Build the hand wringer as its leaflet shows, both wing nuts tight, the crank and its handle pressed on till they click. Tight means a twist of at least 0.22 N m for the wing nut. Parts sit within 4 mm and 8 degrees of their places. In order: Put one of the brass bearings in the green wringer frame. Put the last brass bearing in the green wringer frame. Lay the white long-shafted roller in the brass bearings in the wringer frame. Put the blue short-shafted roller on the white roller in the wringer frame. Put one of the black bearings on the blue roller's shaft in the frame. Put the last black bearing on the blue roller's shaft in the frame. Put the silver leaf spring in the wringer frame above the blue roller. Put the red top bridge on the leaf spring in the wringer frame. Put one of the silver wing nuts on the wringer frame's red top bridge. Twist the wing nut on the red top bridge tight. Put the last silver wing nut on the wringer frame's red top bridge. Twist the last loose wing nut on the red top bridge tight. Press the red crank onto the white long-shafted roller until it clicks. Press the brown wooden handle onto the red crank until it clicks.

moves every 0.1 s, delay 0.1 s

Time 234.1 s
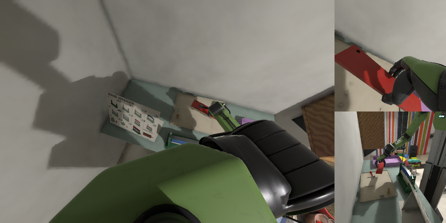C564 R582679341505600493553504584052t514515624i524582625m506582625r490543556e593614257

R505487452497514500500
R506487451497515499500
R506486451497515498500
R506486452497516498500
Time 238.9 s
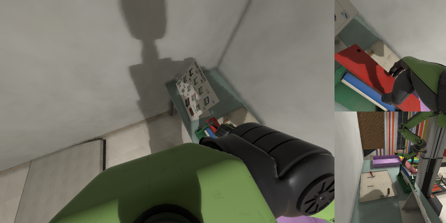C564 R589666292503598482590505543052t516515624i524582625m506582625r490544556e611593236

hold
hold
hold
R499499500 B500500500
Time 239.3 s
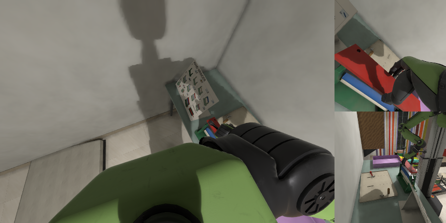C564 R589666292503598482590505543052t516515624i524582625m506582625r490544556e611593236

R498502500499499500500
R497504501499499501500
R498503501
R499503500499500501500
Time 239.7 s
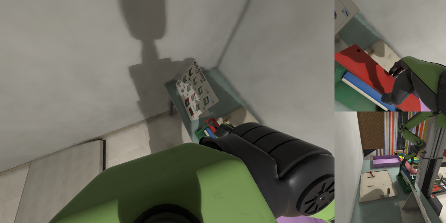C564 R589667292502598481590506544052t516515624i524582625m506582625r490544556e610594236

R499503500
R499502500
R499501500
R499501500
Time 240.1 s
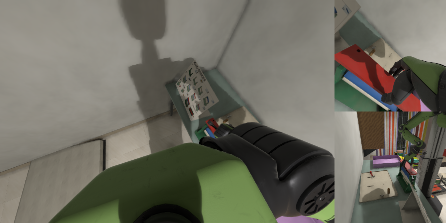C564 R589669292502598480590507544052t516515624i524582625m506582625r490544556e609595235

R499501500
R499501499
hold
R499501499500500500500
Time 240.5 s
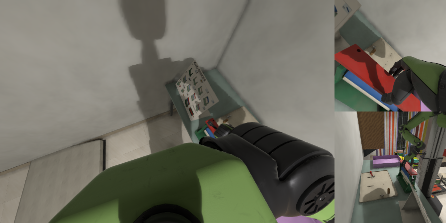C564 R589670292501598480589508544052t516515624i524582625m506582625r490544556e608596235

R499501500
R499501500500500500500
R499502500
R499503500500500501500
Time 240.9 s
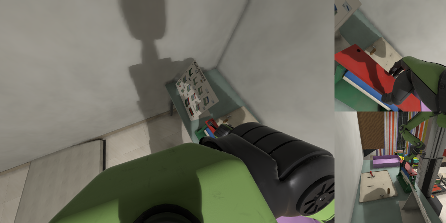C564 R589671292501598480589508544052t515515624i524582625m506582625r490544556e608596235

R499503500
R499503499
R499503499499500500500
R499503500
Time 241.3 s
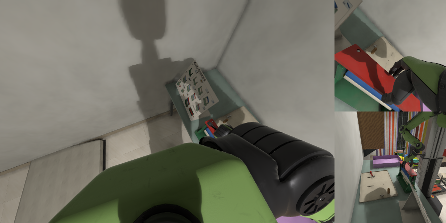C564 R589673292500598480589509544052t515515624i524582625m506582625r490544556e607597234

R499502500500500501500
R499502500
R500502500
hold
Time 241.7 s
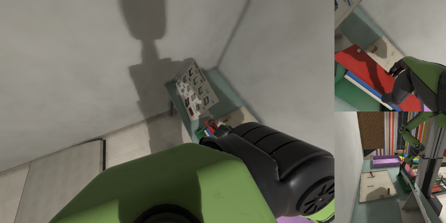C564 R589675292499598479589510544052t515515624i524582625m506582625r490544556e606598234

hold
R499501499t501530493i499483498m500485497
Rt500512498i499494499m500494499
Rt500499500i500501500m500501500
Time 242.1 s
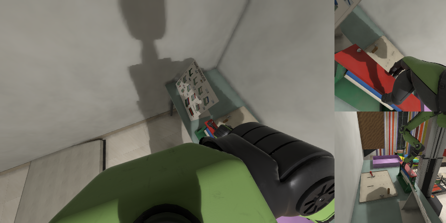C564 R589675292499598479589510544052t515515624i524582625m507582625r490544556e606598234

Rt500498500i500502500m500502500
Rt500498500i500503500m500503500
Rt500497500i500504500m500504500
Rt500488499i500510500m500510500r500498504
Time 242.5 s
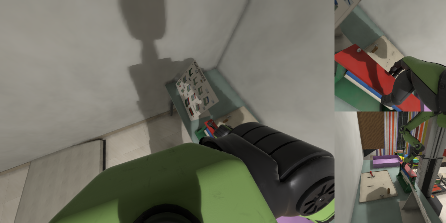C564 R589675292499598479589510544059t515511624i524585625m507585625r490544556e606598234

Rt500488500i500510500m500510500r500499505
Rt500492500i500505500m500505500r500499505
Rr500499505
R500499500i500499500r500499504
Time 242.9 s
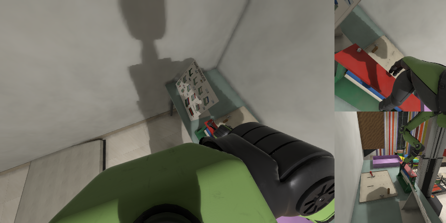C564 R589675292499598479589510544080t515500624i524594625m507594625r490542561e606598234

R499492501500500499500t500501500r500499504
R499483501501499498500
R500478501502499497500
R501476502502499496500
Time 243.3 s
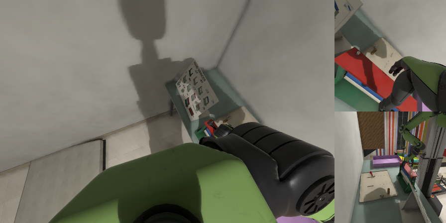C564 R589670293501598480589508545079t515500624i524594625m507594625r490541566e608597235

R506478509503494496500
R513483517504489496500
R521497525505489497500
R528510531506492498500
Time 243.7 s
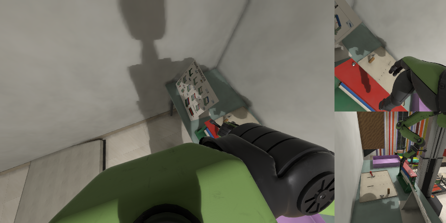C564 R594663300509599487583499556078t515500624i524594625m507594625r490541566e618585244

R531515533507495499500
R531514534508497501500
R532514534509499502500
R533514534509501503500
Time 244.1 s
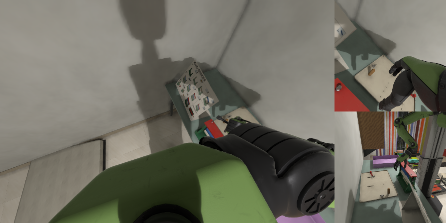C564 R606669313509600497580494560078t515500624i524594625m507594625r490541566e620581250

R533514534510504504500
R533514534511506506500
R533514534512508507500
R533514534513509508500
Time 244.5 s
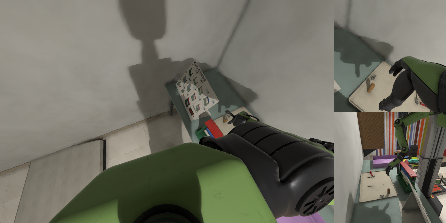C564 R620676328502599512584492553078t515500624i524594625m507594625r490541566e619583254

R532514534514511509500
R532513533515513509500
R528512529513512508500
R523510524511511507500
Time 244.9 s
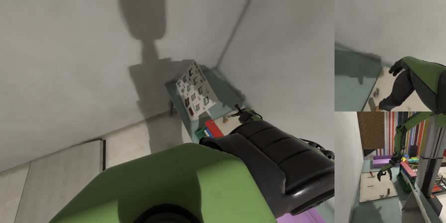C564 R634683343493594533593494537078t515500624i524594625m507594625r490541566e613593258

R514505515507507505500
R505501506
hold
hold
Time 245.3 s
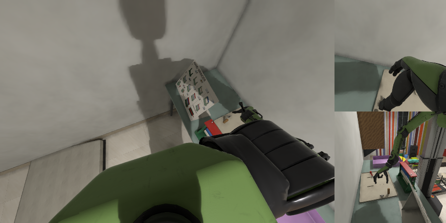C564 R638685348490591541596497529078t515500624i524594625m507594625r490541566e609599262

R500499501
hold
R500499501
R500499502500500500500
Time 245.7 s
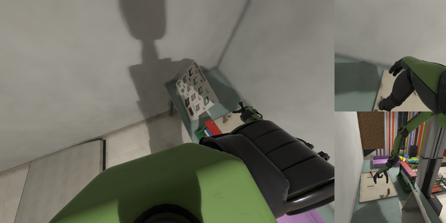C564 R639685349491591541596497529078t515500624i524594625m507594625r490541566e609599263

hold
hold
hold
Rt500499500i500501500m500498500
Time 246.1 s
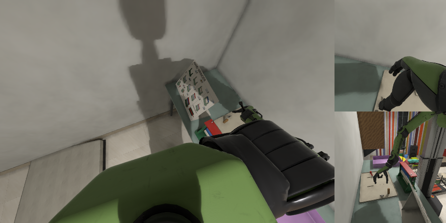C564 R639685349491591541596497529078t515500624i524594625m507594625r490541566e609599263

Rt500496500i498504500m499484496
Rt500492500i495508500m498465482
Rt500490499i493510499m499456460
Rt500492498i494507498m501470457
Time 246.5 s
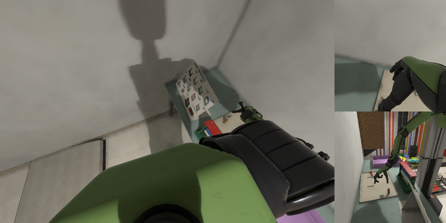C564 R639685349491591542596497529074t515494624i520601625m505565613r490541566e609599263

Rt500496499m501488471
hold
Rm500499496
hold
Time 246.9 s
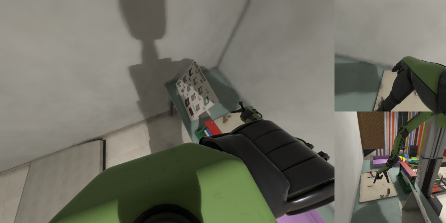C564 R639685349491591541596497529072t515488623i515606624m506544575r490541566e609599263

R500502500
R500508500e500509500
R500517500e500517500
R500523500e498523501
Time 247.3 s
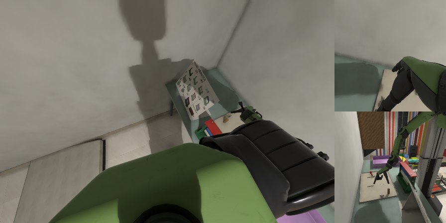C564 R639685349491591541596497529072t515488623i515606624m506543574r490541566e609599263

R500524500e497523501
R500521500e499521501
R499519500e500520500
R499519500e500520500
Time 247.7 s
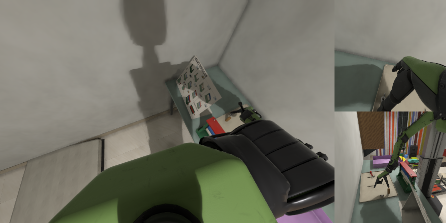C564 R639686349490591541596497529072t515488623i515606624m506543574r490541566e608599263

R500517500e502518499
R500510500e505511498
hold
hold
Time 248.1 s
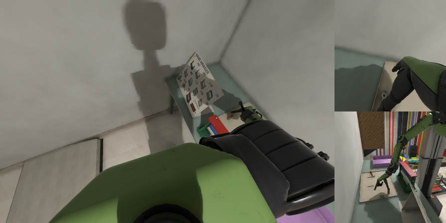C564 R639684349491591541596496529072t515488623i515606624m506543574r490541566e609599263

hold
R499500500
Ri500499500
R500505501t500509502i500491502
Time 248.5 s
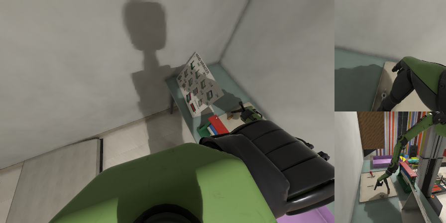C564 R639684349491590542596497529072t515488623i515606624m506543574r490541566e609599263

R500513502t500511501i500488501
R499517502499500501500t500512501i500490500
R498516502t500510500i500494499
R499515503499501501500t500511500i500492500
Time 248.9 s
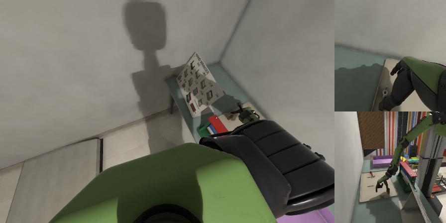C564 R638690350490591541596498529052t515501625i515591626m506543574r490541566e605603265

R500514502t500504500i500496500
R500512502499500500500t501516499i501483499m500500498r500500498
R500511502499500500500t499500500i500501500m500501500r500499500
R499509502t500515498i500487498m500500499r500500499
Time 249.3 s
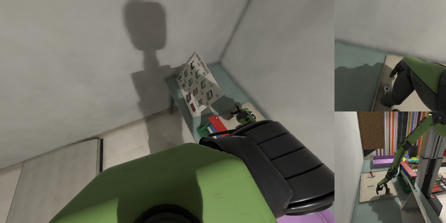C564 R638696351489591539596499529032t516514625i516578626m506543573r490541565e600608269

R499508501t499496500i499505500m500500501r500500501
R500506501500500500500t500496500
R500504501
R500502501500500500500
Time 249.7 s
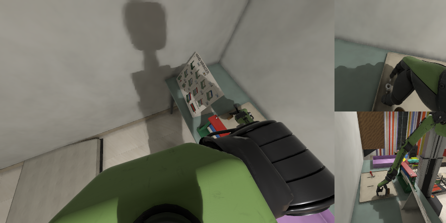C564 R638700351488591539596500529036t515512624i515582626m506543574r490540566e597610273

hold
hold
hold
hold
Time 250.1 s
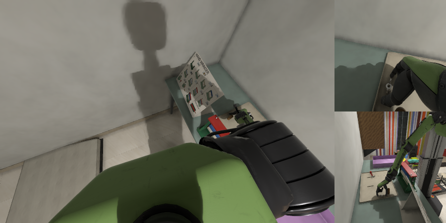C564 R638700352488591539596500529038t515511624i515583626m506543574r490540566e596610274

R500500499
hold
R500500499
hold
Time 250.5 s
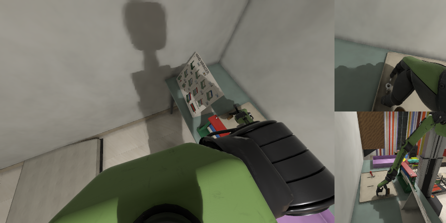C564 R638700351488591539596500529038t515511624i515583626m506543574r490540566e596610273

hold
Rt500502500
Rt500506500i500496500
hold
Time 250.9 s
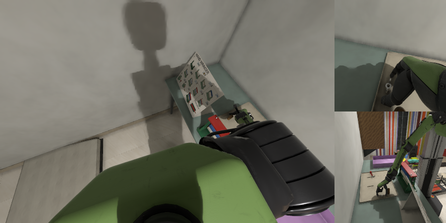C564 R638700351488591539596500529037t515512624i515583626m506543574r490540566e596610273

Rt500504500i500496500
Rt500504500i500495500
Ri500495500
Rt500504500i500494500
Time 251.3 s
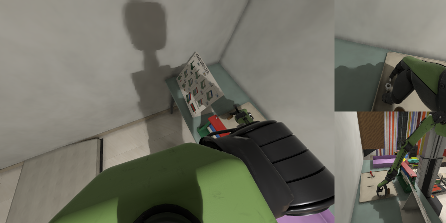C564 R638700351488591539596500529028t515518625i515577626m506543574r490540566e596610273

Rt500504500i500494500
Rt500504500i500494500
Rt500504500i500494500
Rt500503499i500495499
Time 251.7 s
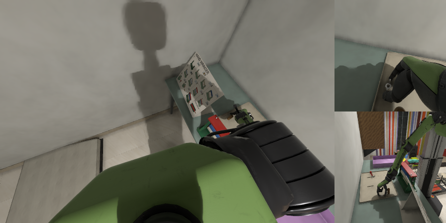C564 R638700351488591539596500529022t515521625i515572626m506543574r490540566e596610273

Rt500510498i501489497m500500498r500500498
Rt501516496i502483495m500500497r500500497
Rt501518496m500500497r500500497
Rt502519496i502483496m500500497r500500497
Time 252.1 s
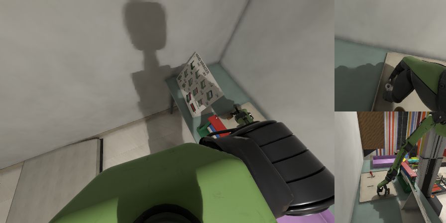C564 R638700351488591539596500529020t515522624i515569625m506543572r490540564e596610273

Rm500500497r500500497
Rm500500497r500500497
Rm500500497r500500497
R499497500
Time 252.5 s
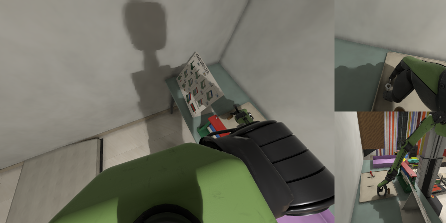C564 R638700351488591539596500529019t515522624i515570626m506544568r490540560e596610273

R500490500m500500497r500501497e500491499
R500482499e500482501
R500476500e501477499
R499473500i503482495m500501498r500501499e504477495
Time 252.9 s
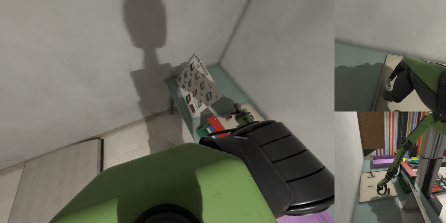C564 R638699351488591539596500529019t515522624i515570626m506544565r490541557e596611273

R500476500e503478497
R500479500e500480500
R500480500e499480500
R500483500e497481503
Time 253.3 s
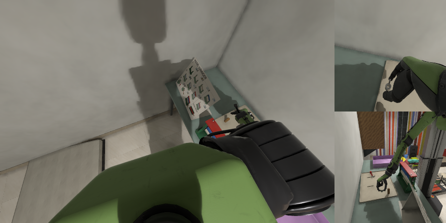C564 R638698351489591539596500529020t515522624i515570625m506545563r490542556e597611272

R500490500e495487506
hold
hold
hold
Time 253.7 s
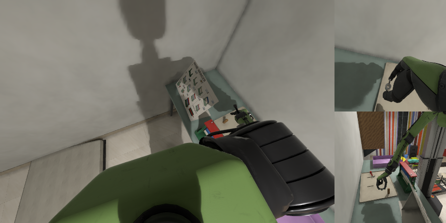C564 R638700351488591539596500529020t515522624i515570625m506545563r490542556e596610273

hold
R499497499500498499500
R497484498500490496500
R494471497499481493500
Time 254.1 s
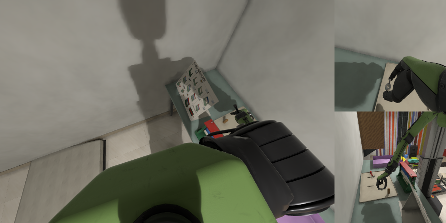C564 R638699351488592538595499532020t515522624i515570625m506545563r490542556e597610272

R491464497498477492500
R489463497497476492500
R487465497496476491500
R485467497495477491500
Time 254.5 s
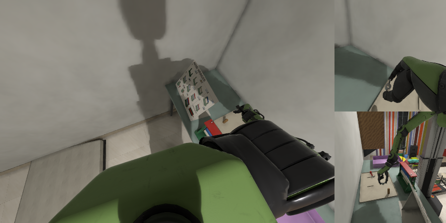C564 R634683350488594531578489562020t515522624i515570625m506545563r490542556e609598263

R482471496493477492500
R479475494492477492500
R476478493491478492500
R473482492491478493500
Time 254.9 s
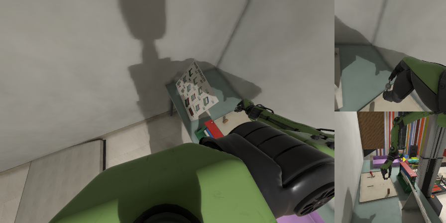C564 R626671347493598517550488586020t515522624i515570625m506545563r490542556e620580263

R468487490490478494500
R462491489491479495500
R457495487493482499500
R455498484495487504500
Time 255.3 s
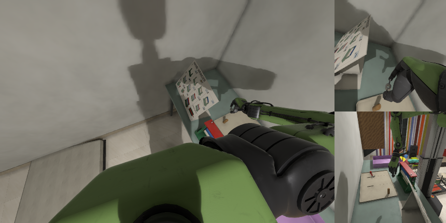C564 R611667342499600503519497598020t515522624i515570625m506545563r490542556e625564271

R454499482497492508500
R454499482499495510500
R454500483501498511500
R455500483502501513500
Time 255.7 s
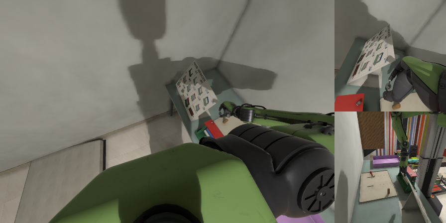C564 R590666334487599499508502600020t515522624i515570625m506545563r490542556e625564270

R455500483502503515500
R456500484503505515500
R462500485502506514500
R469500488502506512500
